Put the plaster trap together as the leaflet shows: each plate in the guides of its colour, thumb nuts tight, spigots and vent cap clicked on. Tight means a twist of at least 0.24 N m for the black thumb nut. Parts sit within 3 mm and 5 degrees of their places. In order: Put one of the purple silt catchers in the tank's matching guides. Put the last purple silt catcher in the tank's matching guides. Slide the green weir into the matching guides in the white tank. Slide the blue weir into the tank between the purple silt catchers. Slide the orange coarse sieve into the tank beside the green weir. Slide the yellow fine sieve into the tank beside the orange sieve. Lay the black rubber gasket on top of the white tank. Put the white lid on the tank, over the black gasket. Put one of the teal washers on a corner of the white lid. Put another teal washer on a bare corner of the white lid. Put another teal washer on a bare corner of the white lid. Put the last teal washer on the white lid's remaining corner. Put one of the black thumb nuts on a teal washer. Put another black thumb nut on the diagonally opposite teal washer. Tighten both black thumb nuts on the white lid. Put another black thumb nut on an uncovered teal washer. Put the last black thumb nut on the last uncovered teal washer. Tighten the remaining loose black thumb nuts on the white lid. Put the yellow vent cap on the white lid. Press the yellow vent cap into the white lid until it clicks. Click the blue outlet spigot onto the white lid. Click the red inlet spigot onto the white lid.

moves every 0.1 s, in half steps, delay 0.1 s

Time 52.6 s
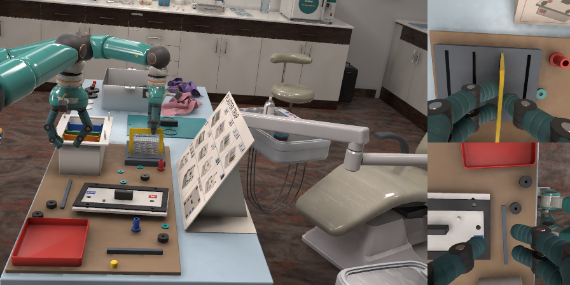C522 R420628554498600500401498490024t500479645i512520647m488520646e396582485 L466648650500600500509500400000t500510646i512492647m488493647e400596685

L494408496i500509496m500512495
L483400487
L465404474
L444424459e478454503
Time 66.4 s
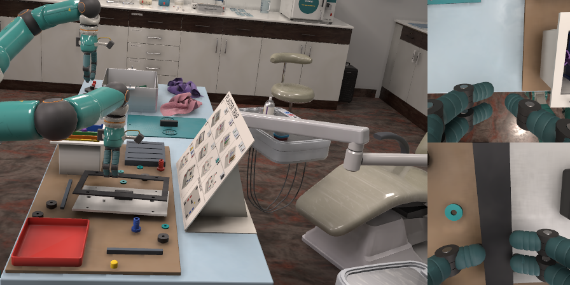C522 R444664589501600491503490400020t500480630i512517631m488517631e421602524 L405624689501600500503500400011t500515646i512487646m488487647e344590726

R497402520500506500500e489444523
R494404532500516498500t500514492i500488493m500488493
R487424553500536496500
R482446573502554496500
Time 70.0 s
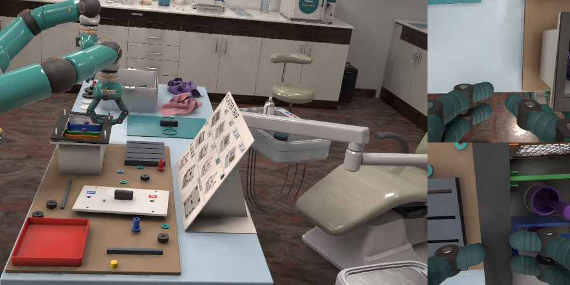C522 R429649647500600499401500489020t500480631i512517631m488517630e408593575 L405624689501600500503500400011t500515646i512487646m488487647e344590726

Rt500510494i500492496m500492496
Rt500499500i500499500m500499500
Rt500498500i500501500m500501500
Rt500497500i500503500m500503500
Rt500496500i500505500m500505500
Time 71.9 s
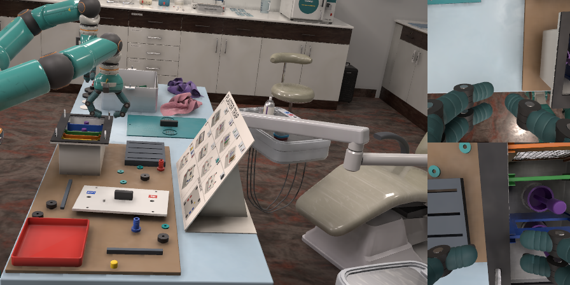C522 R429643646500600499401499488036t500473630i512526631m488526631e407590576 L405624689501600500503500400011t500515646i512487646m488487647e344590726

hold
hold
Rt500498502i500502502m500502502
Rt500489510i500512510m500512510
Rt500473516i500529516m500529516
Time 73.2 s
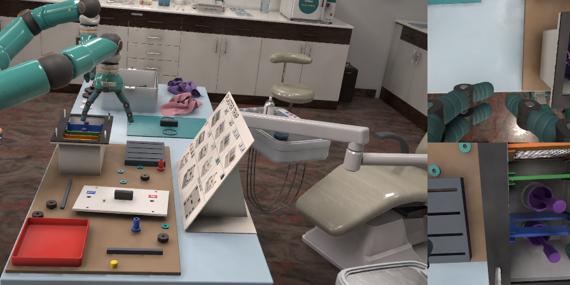C522 R429642647500600499401499488126t500426646i512574647m488574647e407590576 L405624689501600500503500400011t500515646i512487646m488487647e344590726

R510464470500484500500m500489499
R522484437498464500500t500509499i500491499m500490499
R531506412496450502500t500506499i500490499m500489499
R534516402496444502500t500506500i500489500m500488500 L502500498
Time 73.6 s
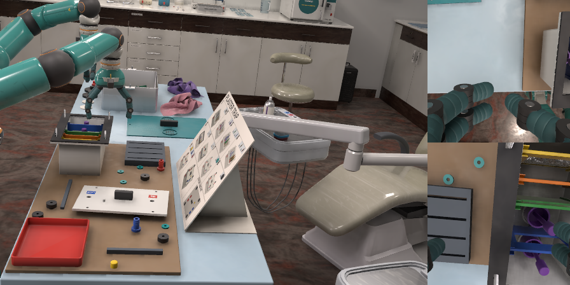C522 R433638635500600498406499466099t500440646i512557647m488557646e411587565 L405624689501600500503500400011t500515646i512487646m488487647e344590726

R534520402496444502500t500506500i500488500m500488500e531502408
R534520402496444502500t500507500i500488500m500487500
R534520402496444502500t500508500i500488500m500488500
R534520402496444504500t500508500i500488500m500488500
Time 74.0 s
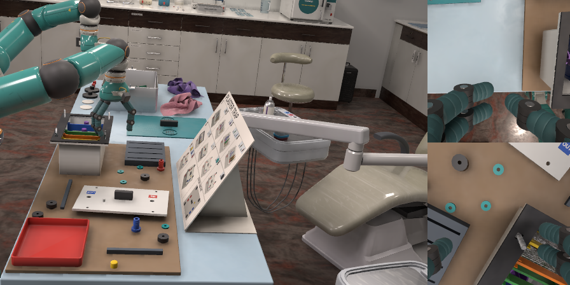C522 R439642616500600496425497434080t500447646i512545647m488544646e416588550 L405624689501600500503500400011t500515646i512487646m488487647e344590726

R534522402496444504500t500508500i500488500m500488500
R533520404496444504500t500509500i500489500m500494500
R534520402496444504500t500509500i500495500m500495500
R534522402496444504500t500510500i500496500m500496500
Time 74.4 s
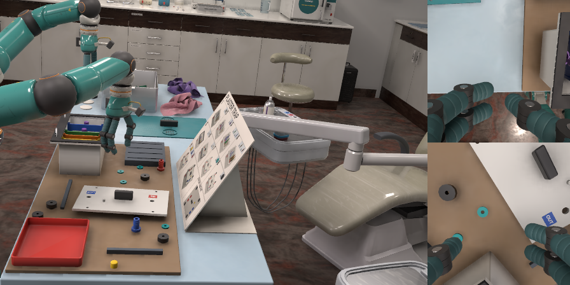C522 R446646594500600493459494409058t500457646i512532647m488533646e419592531 L405624688501600500503500400011t500515646i512487646m488487647e344590726

R533524406496446504500t500512500
R533530408496448504500t500503499i500495499m500497499
R524538429496460504500t500512498i500489498m500489498
R512548459498476502500t500502500i500499500m500499500e496516470
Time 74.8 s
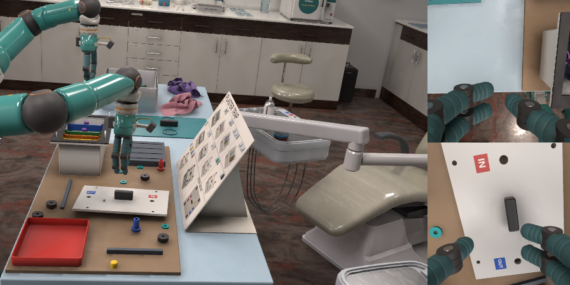C522 R454653573501600491499491400042t500467645i512526646m488527646e418598513 L405624688501600500503500400011t500515646i512487646m488487647e344590726

R503540484t500511498i500495499m500494499
R502518496t500499501i500505501m500505501
R500504500
hold
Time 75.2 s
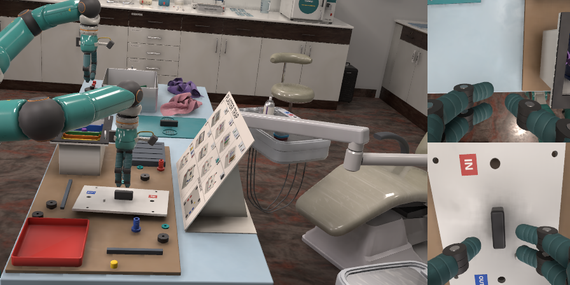C522 R454658571501600490503490401035t500473645i512525646m488526646e418599511 L405624689501600500503500400011t500515646i512487646m488487647e344590726

R500500500
R500508500t500499500
R500526498
R500536496
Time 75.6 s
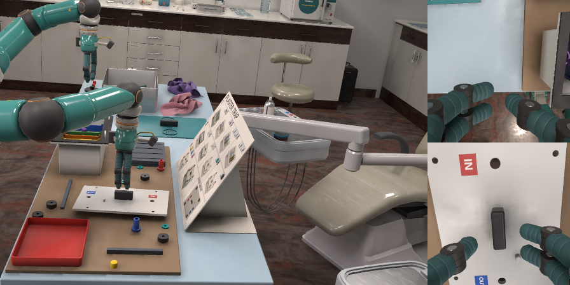C522 R454661571501600490503490401041t500470646i512528647m488529646e418600511 L405624688501600500503500400011t500515646i512487646m488487647e344590726

R500534496
R500526498
R500524498
R500518498t500505500i500495500m500496500
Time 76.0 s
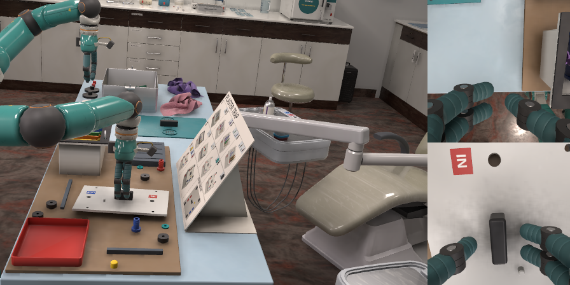C522 R454666570501600490503490401041t500470646i512528647m488529646e418603510 L405624688501600500503500400011t500515646i512487646m488487647e344590726

hold
Rt500505500i500495500m500496500
R500500500t500505500i500495500m500496500
Rt500505500i500495500m500496500
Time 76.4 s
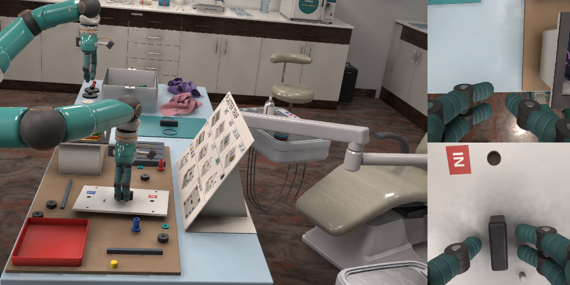C522 R454668570501600490503490401031t500476646i512523647m488525646e418604510 L405624688501600500503500400011t500515646i512487646m488487647e344590726

Rt500505500i500495500m500496500
Rt500505500i500495500m500496500
Rt500505500i500495500m500496500
Rt500505500i500495500m500496500
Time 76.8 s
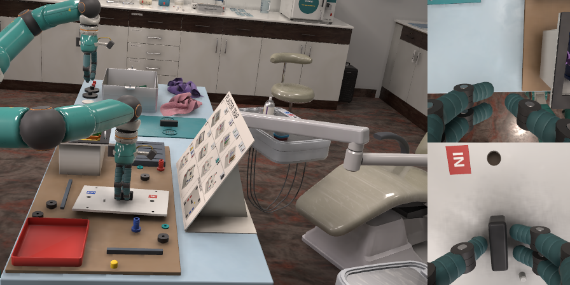C522 R454668570501600490503490401021t500481645i512518647m488521646e418604510 L405624688501600500503500400011t500515646i512487646m488487647e344590726

Rt500505500i500495500m500496500
Rt500505500i500495500m500496500
Rt500500499i500500499m500496500
R500490500t500499499i500500499m500496500
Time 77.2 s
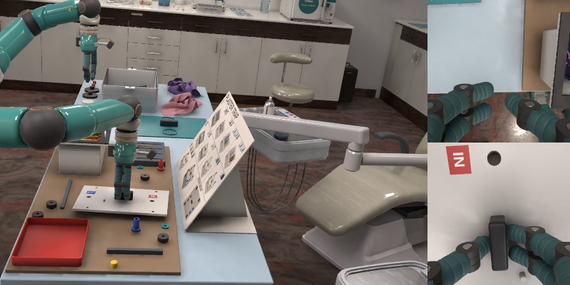C522 R454668570501600490503490401013t500485646i512515647m488516646e418604510 L405624689501600500503500400011t500515646i512487646m488487647e344590726

R500470500m500496500
R502450502m500498500
R500444502t500512495i500492497m500493497
R500436502t500522490i500484493m500486493
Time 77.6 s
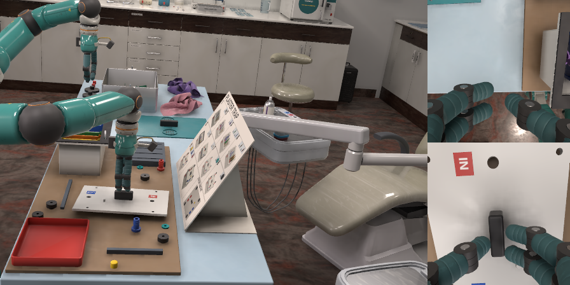C522 R454661570501600490503490400013t500484645i512515646m488513646e418601510 L405624688501600500503500400011t500515646i512487646m488487647e344590726

R500420506t500501501i500499501m500498501
R497406512500498500500t500497504i500501503m500501503
R495400518500494500500t500495505i500503503m500502503
R484408533500482502500t500500502i500498501m500497501
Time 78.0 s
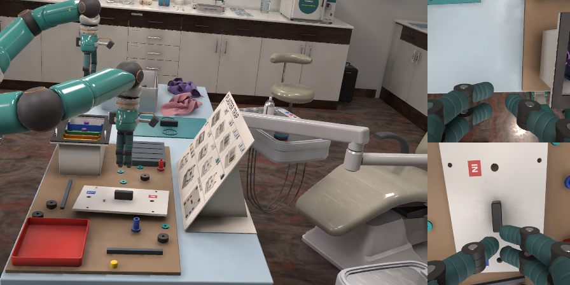C522 R454640572501600491505491401002t500490645i512510646m488509647e416592513 L405624688501600500503500400011t500515646i512487646m488487647e344590726

R467428554502464504500t500504500i500496500m500495500e498462544
R454454574502448504500t500504500i500496500e499474546
R445480583502438504500t500503499i500498499m500497499e505488552
R441496589504434506500t500514493i500489495m500489494e507498554
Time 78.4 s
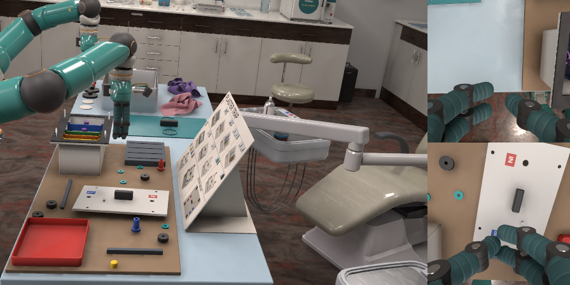C522 R446629584501600492533492406000t500494645i512506646m488505647e416587520 L405624688501600500503500400011t500515646i512487646m488487647e344590726

R441504589504432506500t500523485i500482490m500480489
R441506589504432504500t500526483i500479489m500478488
R441504589504432504500
R441504587504434504500t500522485i500483490m500481489
